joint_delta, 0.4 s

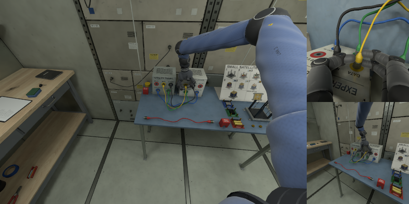R joints 104 30 -133 72 -69 13 47, 918 -426 113, -2 -22 -98, 12 97 -22, 12, tips 0 -17 156, 15 16 159, -15 19 160. Torso joints 755. Base. Camera 134 -22 759, 71 -11 -70, -16 -99 -1

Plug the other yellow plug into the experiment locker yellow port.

R506497491506503507507488t500514492i500488494m500485493 B500500500
